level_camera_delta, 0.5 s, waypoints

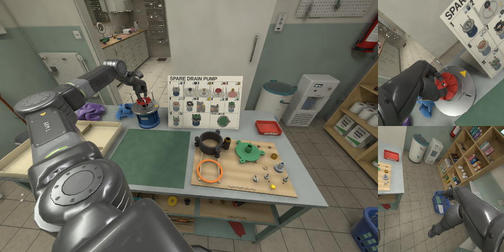R 500 116 -57, 0 100 0, 71 0 71, 96, tips 15 -12 123, 21 106 124, 4 106 125, -13 107 122, -28 104 102. L -265 391 693, 2 100 -2, -32 -2 -95, 10, tips 14 -29 125, 16 -62 125, 7 -45 62, -10 -43 56, -22 -42 51. Base. Head 45 40. Camera 564, -1 66 75, 100 2 0

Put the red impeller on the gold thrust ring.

R500500500 L500512500500500500490t501492498i501508498m500500500r500501501l500500500 B500500500
